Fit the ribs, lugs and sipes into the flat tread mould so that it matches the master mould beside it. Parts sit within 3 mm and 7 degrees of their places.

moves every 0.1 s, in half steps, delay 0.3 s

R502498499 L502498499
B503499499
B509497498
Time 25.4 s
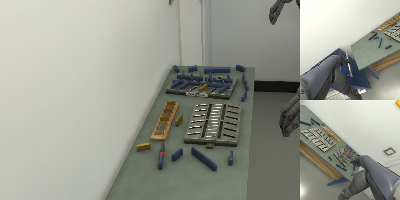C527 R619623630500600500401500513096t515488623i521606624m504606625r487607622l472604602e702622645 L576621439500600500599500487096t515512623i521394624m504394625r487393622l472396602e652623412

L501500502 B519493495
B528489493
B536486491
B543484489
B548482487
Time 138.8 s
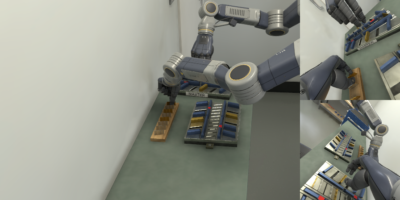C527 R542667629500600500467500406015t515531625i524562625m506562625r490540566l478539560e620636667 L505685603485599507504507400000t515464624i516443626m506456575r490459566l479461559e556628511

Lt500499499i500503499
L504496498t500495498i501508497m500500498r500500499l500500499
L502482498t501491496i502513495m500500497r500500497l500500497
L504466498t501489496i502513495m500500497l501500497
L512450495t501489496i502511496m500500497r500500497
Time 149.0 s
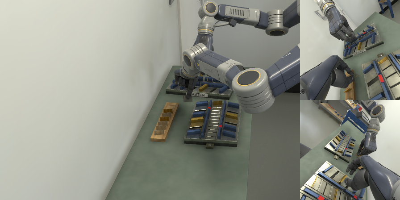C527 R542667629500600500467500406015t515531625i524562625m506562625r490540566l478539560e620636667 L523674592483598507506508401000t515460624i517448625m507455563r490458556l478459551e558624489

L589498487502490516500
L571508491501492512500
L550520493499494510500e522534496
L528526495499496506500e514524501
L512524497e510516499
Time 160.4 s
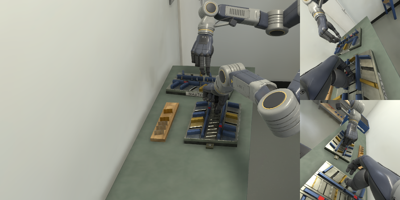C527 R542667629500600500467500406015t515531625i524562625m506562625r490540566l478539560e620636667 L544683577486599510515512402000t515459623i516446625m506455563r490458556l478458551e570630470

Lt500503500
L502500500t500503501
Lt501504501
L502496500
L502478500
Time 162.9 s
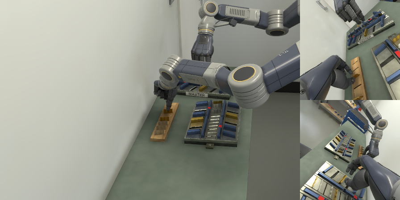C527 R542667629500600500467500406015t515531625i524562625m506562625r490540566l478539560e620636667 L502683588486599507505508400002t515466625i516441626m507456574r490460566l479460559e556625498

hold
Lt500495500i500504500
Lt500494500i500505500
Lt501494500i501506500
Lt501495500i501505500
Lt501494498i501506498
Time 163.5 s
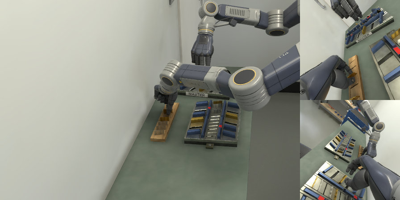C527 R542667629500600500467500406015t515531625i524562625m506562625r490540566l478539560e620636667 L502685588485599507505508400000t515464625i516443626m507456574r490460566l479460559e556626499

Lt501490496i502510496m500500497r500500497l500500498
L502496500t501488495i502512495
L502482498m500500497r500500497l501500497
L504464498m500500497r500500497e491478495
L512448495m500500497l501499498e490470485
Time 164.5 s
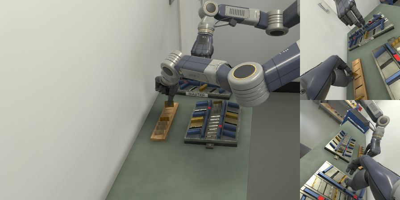C527 R542667629500600500467500406015t515531625i524562625m506562625r490540566l478539560e620636667 L505674587485599507505508400000t515459624i517447626m507456568r490460560l479460555e555620491

L523500492
Lm500499498r500499498l500499498
hold
hold
L519496492500500502500r499499499
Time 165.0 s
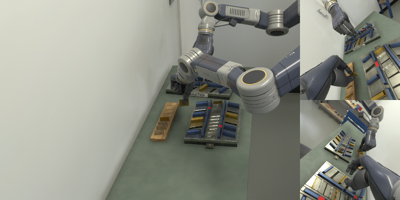C527 R542667628500600500467500406015t515531625i524562625m506562625r490540566l478539560e620636667 L517674582485599507505508400000t515459624i517447626m507456564r490459557l478459552e558620484

L539496484501498508500
L562496474501496512500e521496452
L579494468503494514500e530496441
L587492467504494516500
L585496467504494516500
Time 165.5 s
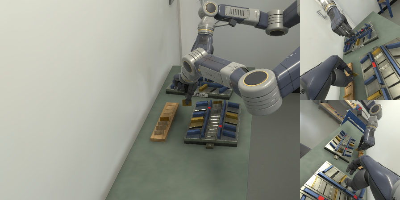C527 R542667629500600500467500406015t515531625i524562625m506562625r490540566l478539560e620636667 L522674580482598507506509401000t515459624i517447626m507455563r490458556l478459551e561620477

L568510473503494514500
L549524483501496510500
L525528491
L510526497
L504516500
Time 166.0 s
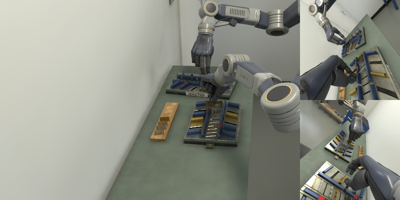C527 R542667628500600500467500406015t515531625i524562625m506562625r490540566l478539560e620636667 L542674572468594509510513401000t515459624i517447626m507455563r489458556l478459551e573628465

hold
hold
hold
L502502498502498500500
L504506498504498500500
L502510498
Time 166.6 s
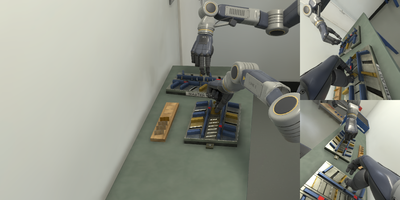C527 R542667629500600500467500406015t515531625i524562625m506562625r490540566l478539560e620636667 L544679572467594509510513401000t515459624i517447626m507455563r489458556l478459551e575630465

L498510500
L502506500
L506502499502500498500
L504504498501500488500
L496506498500500478500
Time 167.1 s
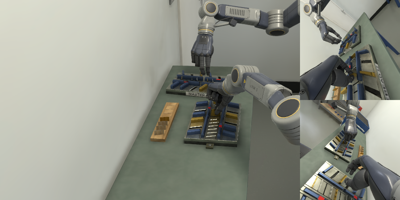C527 R542667628500600500467500406015t515531625i524562625m506562625r490540566l478539560e620636667 L544681572467594510511514402000t515459624i517447626m507455563r489458556l478459551e577632464

L492508499502500476500
L494510499502500478500
L498506498t503490497r500499500e484482506
hold
L502500498500500500500
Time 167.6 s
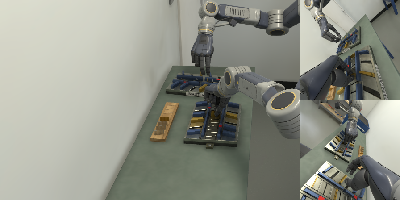C527 R542667629500600500467500406015t515531625i524562625m506562625r490540566l478539560e620636667 L543683572482598511513514402000t515459624i517447626m507455563r489458556l478459551e572626465

hold
hold
hold
Lt502492498i502509497
Lt500497499i500503499
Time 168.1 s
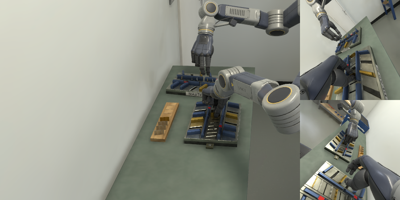C527 R542667629500600500467500406015t515531625i524562625m506562625r490540566l478539560e620636667 L543683572485598511514513402000t515459624i517446626m507455563r490457556l478459551e571624465

Lt500501500i500499500
L502502500t500503500i499498500
Lt500504500i500498499
Lt500506500i499497499
Lt500507500i499496499m500502503r500502504l500500503
Lt500508501i499497500m500501507r500501503l500501503
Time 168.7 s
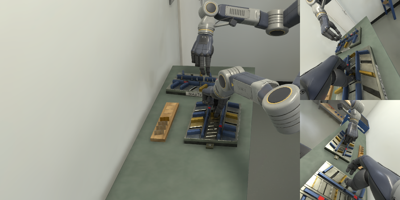C527 R542667629500600500467500406015t515531625i524562625m506562625r490540566l478539560e620636667 L543683572485598511514513402000t515459624i516444626m507455563r490457556l478459551e571625465

L502498498t501508501m500500506r500502507l501502506
L502482498t501508502i500500501m500500503r500500504l501501503
L500464498i500501500m500500502r500500504l500500503
L484454498t500500501m500500502r500500502l500500502
L463456496500502500500t499497500m499499503r500500502
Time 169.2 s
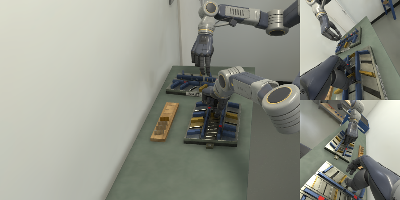C527 R542667629500600500467500406015t515531625i524562625m506562625r490540566l478539560e620636667 L543683572485598511514513402002t515466624i516440625m507456569r490459561l478460556e571624465

L437476494498504500500m499500502
L417496492498506500500m500500502r500500501l501500501
L408504489496506500500m500500502r500501501
L408506489496504500500m500500502e478504536
L410506489498504500500r500501501e476504541
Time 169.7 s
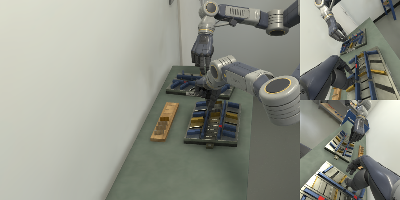C527 R542667629500600500467500406015t515531625i524562625m506562625r490540566l478539560e620636667 L532674570485598510512512401003t515467625i516441625m506456572r490459565l478460558e567618467

L412506489498506502500
L421504490496506502500
L433504493
L449502495498502502500
L467502495498502502500
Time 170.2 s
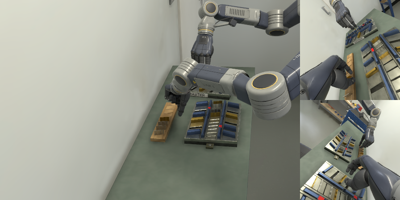C527 R542667629500600500467500406015t515531625i524562625m506562625r490540566l478539560e620636667 L507676567486599508507509401003t515466625i516441625m506456574r490460566l479460559e561620478

L486498497
L498498498
hold
hold
L502516500
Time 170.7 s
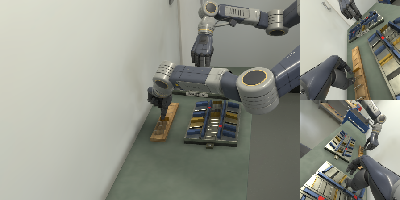C527 R542667629500600500467500406015t515531625i524562625m506562625r490540566l478539560e620636667 L497677567486599507505508400003t515466625i516441625m506456574r490460566l479460559e558620484

L502534500e499512512
L502538500
L502530502
L504516500
L504504500
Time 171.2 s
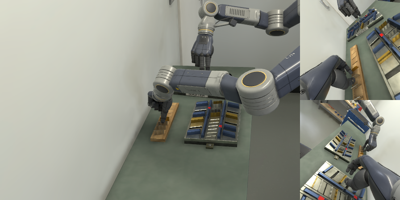C527 R542667629500600500467500406015t515531625i524562625m506562625r490540566l478539560e620636667 L496683566486599507505508400003t515466625i516441625m506456574r490460566l479460559e559623485

hold
L502498500t500494499i500503500
Li500504500
Lt500494500i500504500
Lt500496500i500505500
Lt500497500i500505500
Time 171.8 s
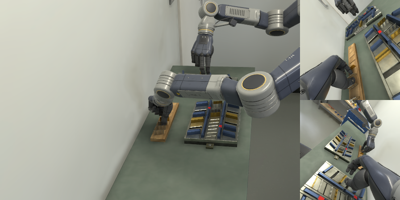C527 R542667629500600500467500406015t515531625i524562625m506562625r490540566l478539560e620636667 L497685567486599507505508400000t515464624i516442625m506456574r490460566l479460559e559624486

Lt500499500i500503500
Lt501494498i501505497m500500499r500500499
Lt502490496i502509495m500500497r500500497l500500498
Lt502487495i502510495
Lt501489496m500500497r500500497l501500497
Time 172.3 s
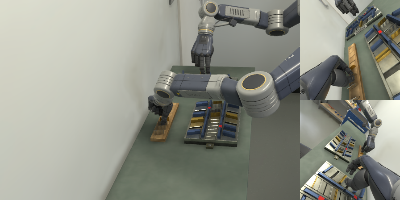C527 R542667629500600500467500406015t515531625i524562625m506562625r490540566l478539560e620636667 L496685567485599507505508400000t515461625i516446626m506456574r490460566l479460559e559624486

L504496500m500500497r500500497
L504482500i502511496m500500497l501499498
L504464500m500500497r500500497l500500498
L512450499
L526444495500502500500m500500497r500499497l500500498e498470476
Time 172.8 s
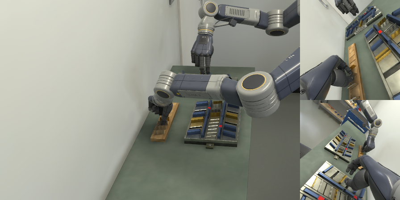C527 R542667629500600500467500406015t515531625i524562625m506562625r490540566l478539560e620636667 L497685566486599507505508400000t515458624i516446625m506456570r490460562l479460556e559623485

L550462493e510478461
L569486491m500500497r500499498l500499498e521496454
L565498491e520500462
L546500493m500499498r500499498
L524500496
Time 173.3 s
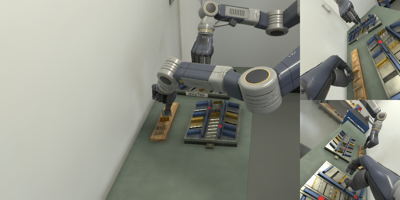C527 R542667629500600500467500406015t515531625i524562625m506562625r490540566l478539560e620636667 L504674566485599507504508400000t515458624i517446625m506456566r490459558l479460553e561618476

L508500499m500499498r500499499l500499499
hold
Lr499498499
hold
hold
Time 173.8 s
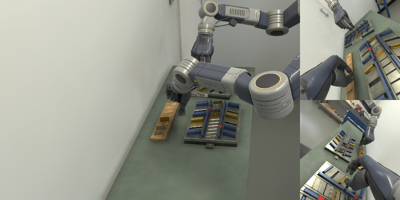C527 R542667629500600500467500406015t515531625i524562625m506562625r490540566l478539560e620636667 L512674565486599507504508400000t515458624i517446625m506455563r490458556l478459551e563618472

L520498498500498504500
L542496494503496508500
L565494489503494512500e530494455
L583494488503494514500e535488448
L591494487504494516500
L589496487504494516500
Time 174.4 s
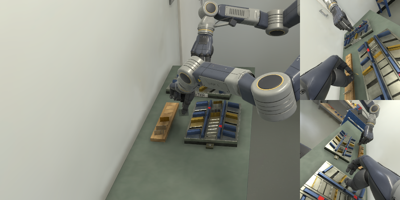C527 R542667629500600500467500406015t515531625i524562625m506562625r490540566l478539560e620636667 L518674564482598508506509401000t515458624i517446625m506455562r489457555l478458551e567618466

L574510492503496514500
L552522495503496510500t502491497
L528528497
L512526499
L502516500
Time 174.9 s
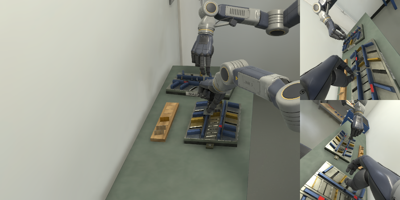C527 R542667628500600500467500406015t515531625i524562625m506562625r490540566l478539560e620636667 L539674561468594510509514401000t515458624i517446625m506455562r489457555l478458551e579622456

hold
hold
hold
hold
hold
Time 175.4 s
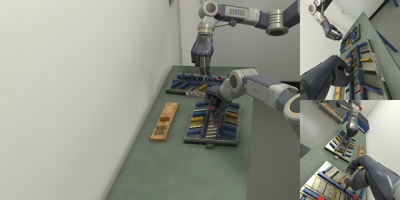C527 R542667629500600500467500406015t515531625i524562625m506562625r490540566l478539560e620636667 L541679561467594510510514401000t515458624i517446625m506455562r489457555l478458551e581625456

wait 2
L504504500500498502500
L506508499502496502500
L502508502
L498508502
L502506502
L506504499500500498500
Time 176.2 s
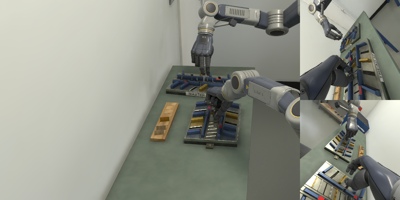C527 R542667628500600500467500406015t515531625i524562625m506562625r490540566l478539560e620636667 L541680561466594510512515402000t515458624i517446625m506455562r489457555l478458551e582628456

L504504498501500488500
L498506498502500478500
L492508499502500476500
L492510499500500478500e469466509
L496504498501500488500e481480508
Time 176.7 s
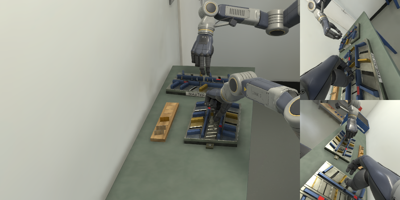C527 R542667628500600500467500406015t515531625i524562625m506562625r490540566l478539560e620636667 L541682561474596511513514402000t515458624i517446625m506455562r489457555l478458551e579625457

L502500500
hold
hold
hold
Lt503490497
